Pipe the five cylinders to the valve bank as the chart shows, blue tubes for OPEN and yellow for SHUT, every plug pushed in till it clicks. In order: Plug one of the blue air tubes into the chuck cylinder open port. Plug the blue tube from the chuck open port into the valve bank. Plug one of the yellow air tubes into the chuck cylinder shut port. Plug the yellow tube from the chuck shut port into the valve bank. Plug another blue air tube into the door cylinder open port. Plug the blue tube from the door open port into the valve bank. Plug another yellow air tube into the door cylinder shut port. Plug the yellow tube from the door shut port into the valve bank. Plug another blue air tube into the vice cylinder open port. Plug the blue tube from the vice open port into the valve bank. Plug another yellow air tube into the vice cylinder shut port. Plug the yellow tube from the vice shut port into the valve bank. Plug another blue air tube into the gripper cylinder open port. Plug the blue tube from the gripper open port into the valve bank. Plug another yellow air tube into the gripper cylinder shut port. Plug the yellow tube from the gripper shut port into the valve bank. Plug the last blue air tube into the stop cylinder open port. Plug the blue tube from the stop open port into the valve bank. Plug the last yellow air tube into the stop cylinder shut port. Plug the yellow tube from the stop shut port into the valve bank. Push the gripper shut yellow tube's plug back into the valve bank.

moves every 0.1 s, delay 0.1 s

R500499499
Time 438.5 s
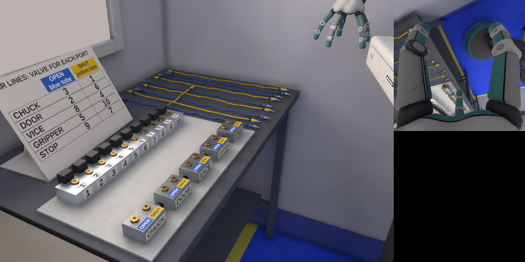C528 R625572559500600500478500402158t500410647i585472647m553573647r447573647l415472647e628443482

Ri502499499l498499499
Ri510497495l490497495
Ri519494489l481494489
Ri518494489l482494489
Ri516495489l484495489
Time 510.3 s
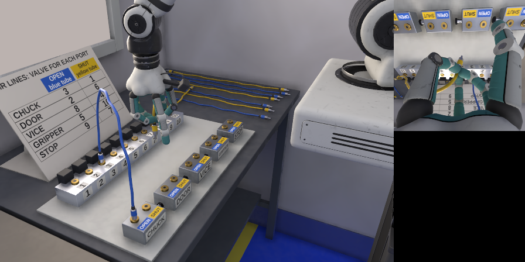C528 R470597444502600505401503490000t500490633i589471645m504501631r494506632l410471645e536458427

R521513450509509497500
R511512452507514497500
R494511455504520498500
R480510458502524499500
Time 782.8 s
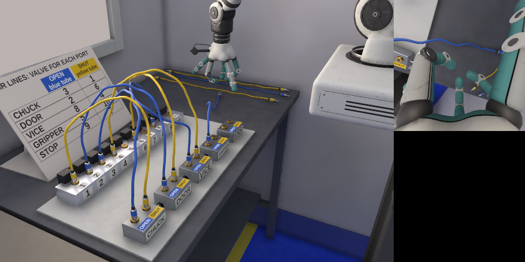C528 R519612562500600501584499554028t500478633i613463629m513518633r487518632l387464629e562474503

R502509535500547501500
R502510534500546500500
R501514532500540500500
R501518531501532501500
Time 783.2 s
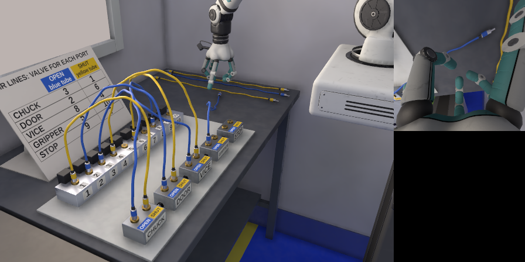C528 R519617577501600500599499487028t500478633i613463629m513518633r487518632l387464629e561485512

R501525528501520501500
R501529525501509500500
R500521516
R500508505
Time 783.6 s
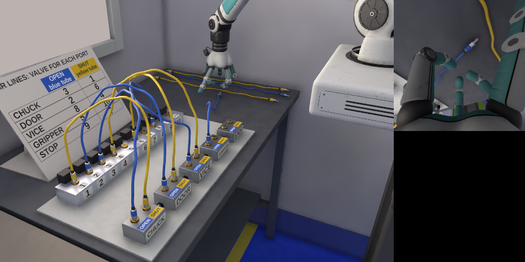C528 R520629590501600500592499461028t500478633i613463629m513518633r487518632l387464629e561501520

hold
hold
R500499499
hold
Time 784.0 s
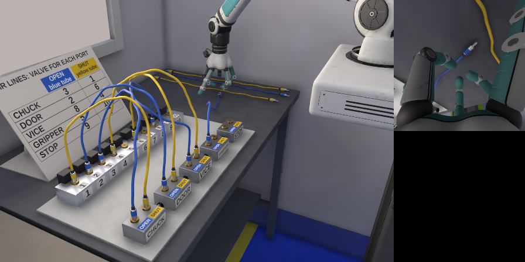C528 R520629590500600501592500462028t500478633i613463629m513518633r487518632l387464629e560503521

hold
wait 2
R500498498
hold
hold
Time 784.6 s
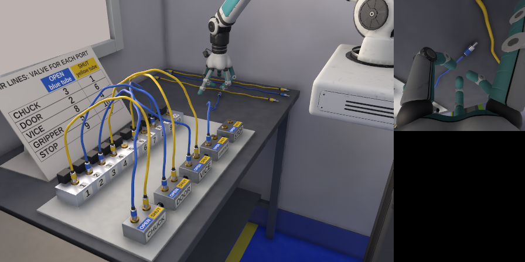C528 R519629590500600501592500462028t500478633i613463629m513518633r487518632l387464629e560503521

hold
R502510501500493501500
R504521502499486501500
R504524503499485500500
R503520503500488500500
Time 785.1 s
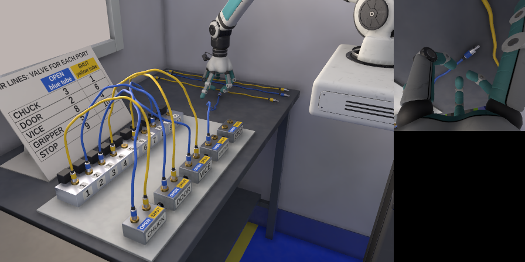C528 R520634590500600500596500472028t500478633i613463629m513518633r487518632l387464629e560507522

R502514501500493500500
R501509500500497501500
R501506499
R501505499501500500500
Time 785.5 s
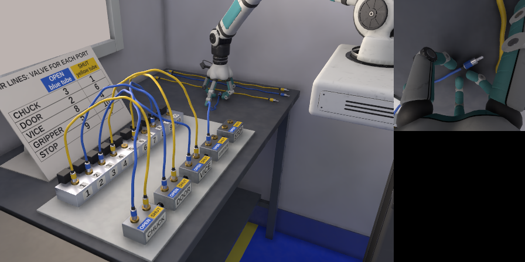C528 R520641592500600499599500484028t500478633i613463629m513518633r487518632l387464629e560513524

hold
R500501498
hold
Rr500500501
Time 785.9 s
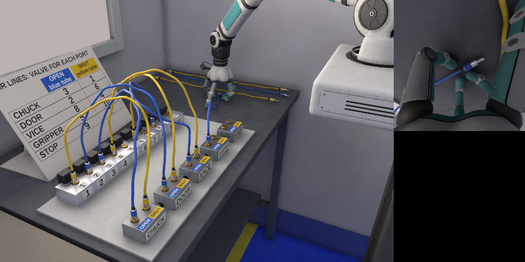C528 R521643592500600500599500484028t500478632i613463629m513518632r487518632l387464629e560514524

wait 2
Rt500503500m498498500r501498500
Rt500504500m497496500r503496500
Rt500504500
R501501499t500504501m498497501r502496501
Rt500504501m498497501r502497501
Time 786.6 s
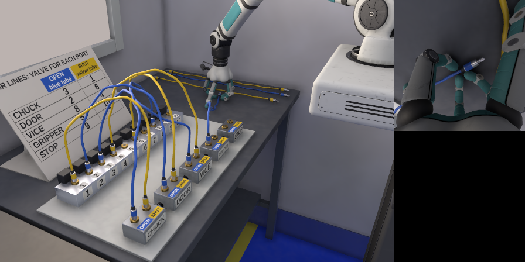C528 R520643592500600500599500484019t500483632i613463629m510514632r490514632l387464629e560514524

Rt500504501m498497501r502497501
Rt500505500m497496500r503496500
Rt500505500m497496500r503496500
Rt500505500m497496500r503496500
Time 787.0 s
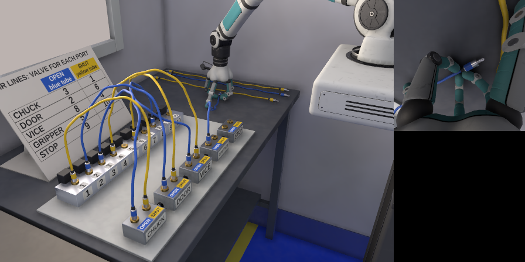C528 R521643592500600500599500484008t500489632i613463629m507510632r493510632l387464629e560514524

Rt500505500m497496500r503496500
Rt500501500m497496500
Rt500501499m499499499r501499499
Rt500505496i498501502m497496496r504496496l502500502
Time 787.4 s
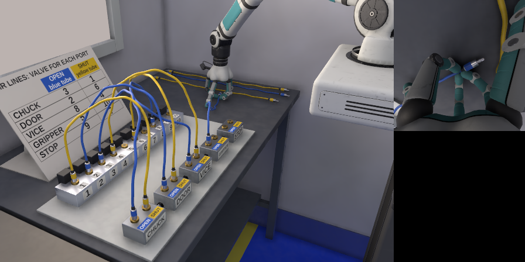C528 R521642592500600500599500484005t500490634i613463629m506508634r493508634l387464629e560514524

Rt500509493i494502505m495494494r506494494l505501504
Rt500511492i494502505m494492493r507492493l506502505
Ri494502505l506502505
R501498498i494502505l506502505
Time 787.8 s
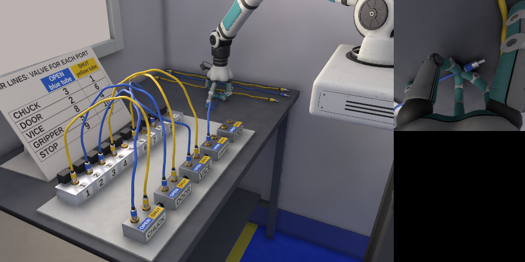C528 R521643592500600500599500484004t500491633i608465633m506508633r493508633l392465633e560514524

R501491498i494502505l506502505
R501482499t500509493i494502505m494493494r506493494l506502505
R501473499t500506496i494502504m496495496r504496496l506502504
R500467499t500505497i494502504m497496497r504496497l506502504
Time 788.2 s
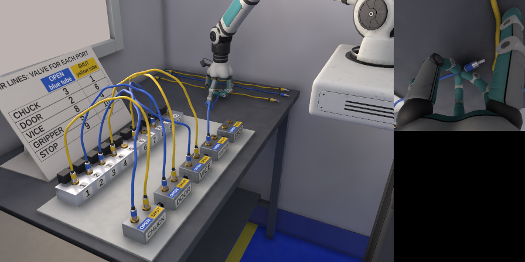C528 R521637592500600500599500484004t500491633i602467638m506508633r493508633l398467638e560511524

R500462498t500505496i494502504
R497462493500496500500i494502503l504501503
R492466485499490500500i496501502
R485473474499483500500i497501501l501500501
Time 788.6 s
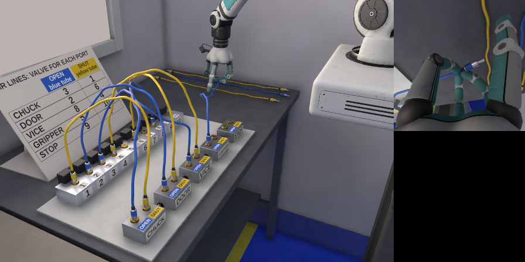C528 R520622590499600500599501489004t500491633i594470643m506508633r493508633l403468642e562499520

R478480464500477500500i496501502l497499498
R474484456500472500500m496495496r504496496
R472486452500469500500t500507494m496495495r505495495
R471486452500469500500t500508494m495494495
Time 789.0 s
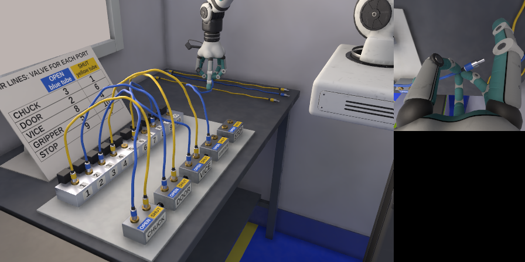C528 R509614573499600500597501526004t500491633i590471645m506508633r493508633l402468641e558487511

R472487451500469500500t500509493m495493494r506494494
R472490452499470500500t500509492i499500500m494493493r506493493
R472494453497472498500t500510491m494492492r507492492
R472502454495476496500m494492493
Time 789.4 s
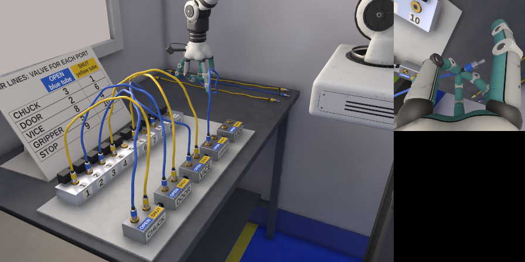C528 R497609552500600499574500567004t500491633i589471645m506508633r493508633l401468641e553479500

R472511455494480494500t500510492
R473519456493484491500t500507494m495494495r505494494
R473523458492487489500t500505497m497496497r504496497
R480519468494491491500
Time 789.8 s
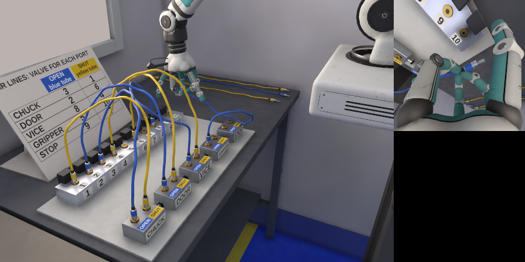C528 R484615531514599492551500586004t500491633i589471645m506508633r493508633l401468641e542485493

R491509485497496496500t500505496r504496496
R500501497499500499500
hold
R502499500
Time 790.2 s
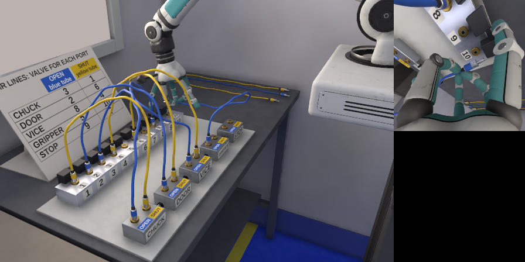C528 R480619525521597489547500588004t500491633i589471645m506508633r493509634l401468641e535493491

hold
hold
hold
hold
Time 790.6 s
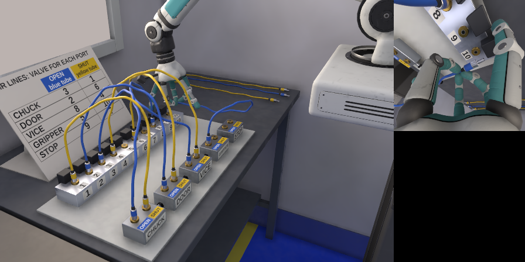C528 R480619525521597489547500588004t500491633i589471645m506508633r493509634l401468641e535493491

R502499501
hold
hold
hold
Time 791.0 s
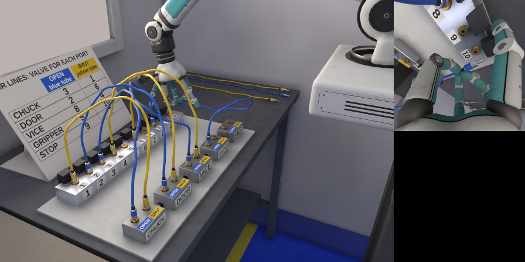C528 R481619525521597489547500588004t500491633i589471645m506508633r493509634l401468641e535493491

R502509500498502497500
R503517500496504494500t500505496r504496496
R502517501497503495500i501500500l499500499
R500510501l498500499
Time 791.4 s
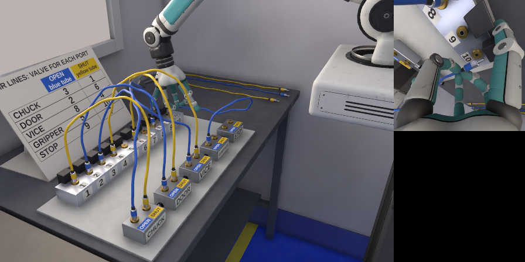C528 R481624525526595484550501587004t500491633i589471645m506508633r493509634l401468641e533499493

R499504499i501500499
R496500498i499501500r504495496
R495499499m497497497r504496496
R495499501t500504497i503499499m498497498r503497497l497499498
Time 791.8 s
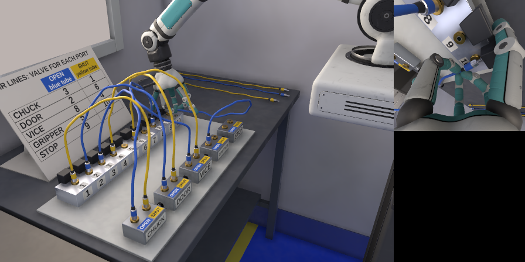C528 R480626525526595484550501587004t500491633i590471644m506508633r493509634l401468641e532503493

R496497502501500502500i505498498l497499497
R497494503502500503500i504499498m498496497r504496496
R497491503502500504500t500505496i501500500m498496497l499499499
R496490503503499505500t500506496i498501501r505495496
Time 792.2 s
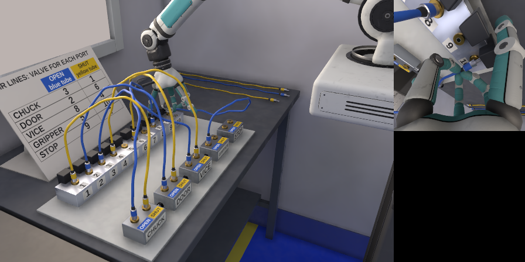C528 R479625525524596486550500587004t500491634i594469642m505509633r493508634l401468641e532502493

R494488505504499506500t500506495i496501502m497495496l498499499
R494488505504499507500t500507495r505495496
R494488505504499507500t500507494i497501501l499500499
R493489505504499507500i498501501m497495496r505495496
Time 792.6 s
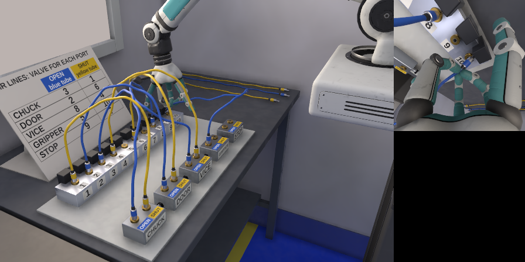C528 R476620527515598491549500587003t500491634i591470644m505508633r493508633l400467640e534496491

R491491505504498507500l501501501
R491493506504498507500l504501502
R490496507504499508500l503501502
R490497507504499507500l501500501
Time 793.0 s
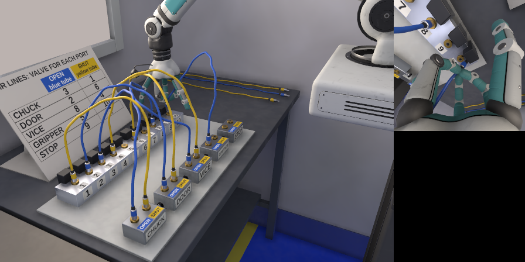C528 R471617530505600497547500588001t500492633i590471645m505504631r493508633l403468642e536491490

R495498503502499504500l502501501
R499499500l501500500
hold
Rl502501501
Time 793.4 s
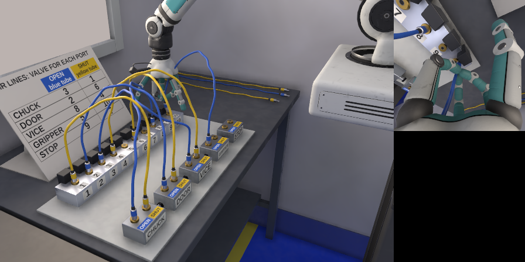C528 R468617531500600500546500589001t500492633i590471645m505504631r492507633l405469642e536490490

Rt500507495r506495495l503501501
Rt500511490i503499499m494495494r509491491l502501501
R501498500t500516485m492491490r511488487l502501501
R505491499500501500500i501500500m492491490l502501501
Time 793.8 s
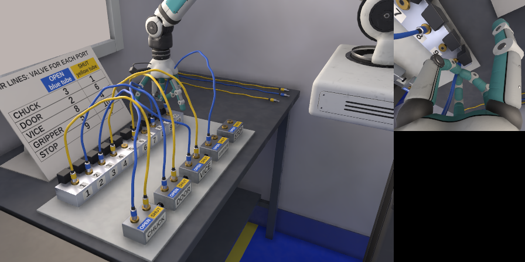C528 R468617531500600500546500589000t500493633i591470644m504504630r493507633l407470643e536490490

R509481497500503500500i498500500r511487487l503501501
R510469496500510501500i499500500
R510460496500518500500i498500500l502500501
R509450497500527500500
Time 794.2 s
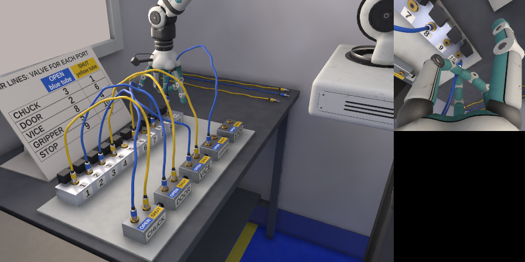C528 R471607530499600500556500583000t500493633i590470644m504504630r493507633l410471644e540483488

R508443497500534500500i499501501
R507440496499538499500
R505440494499538499500
R498447486500534498500
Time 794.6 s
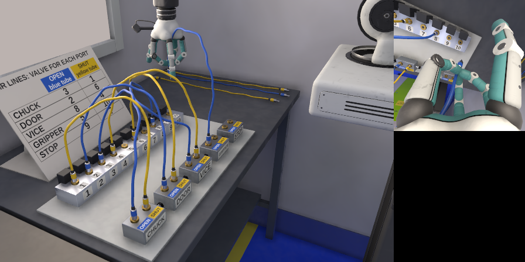C528 R474582528499600500590501544000t500493633i590471645m504504630r493508633l411471645e549469482

R490457477500528497500
R479469466499522496500
R471477457499517496500
R469485452497512497500
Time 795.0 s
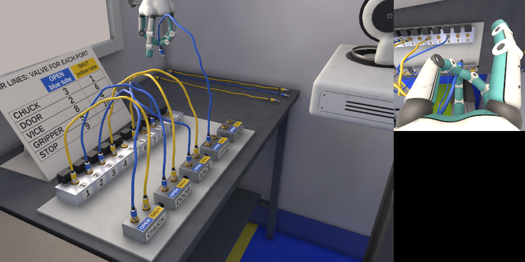C528 R468565516504600499600496505000t500493633i589471645m504504630r493508633l411471645e551464475

R470491450496509499500
R472499449494507503500
R474507450491505508500
R478518456491503510500
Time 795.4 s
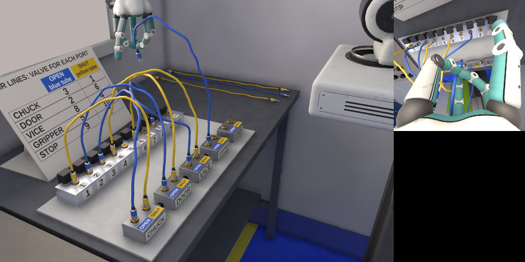C528 R454563493502600492600497492000t500493633i589471645m504504630r493508633l411471645e545467469

R483529464492502510500
R490542477494501508500
R495552488496500505500
R498557496498500503500
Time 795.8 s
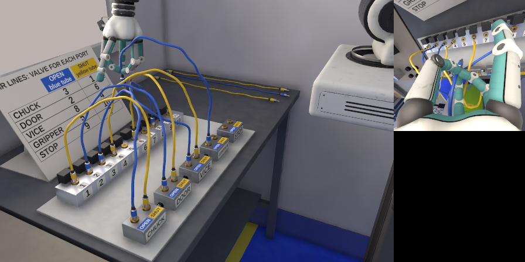C528 R447578478490598482599508489000t500493633i589471645m504504630r493508633l411471645e542469466

R501559500
R502554502
R502547502
R502536501
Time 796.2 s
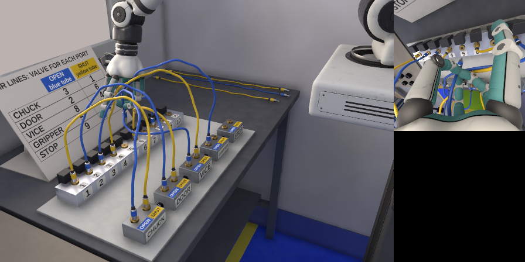C528 R446603478489598481599509489000t500493633i589471645m504504630r493508633l411471645e533480468

R503527501
R502515501
R502506501
hold
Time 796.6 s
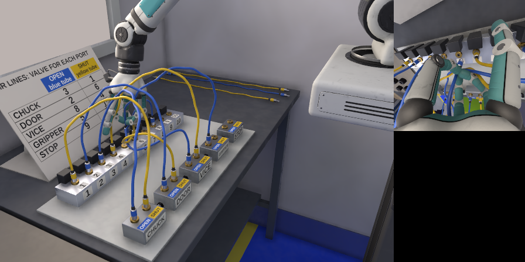C528 R446613478489598481599509489000t500493633i589471645m504504630r493508633l411471645e529487469

hold
hold
hold
hold
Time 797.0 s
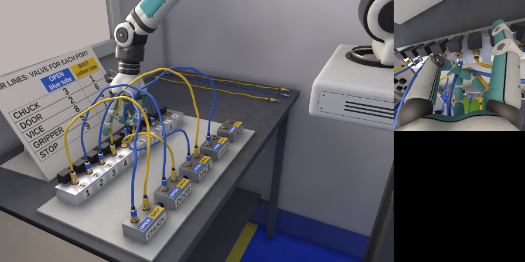C528 R446613478489598481599509489000t500493633i589471645m504504630r493508633l411471645e529487469

hold
hold
R498502498500501501500
R494505496500503501500
R495506495500503501500
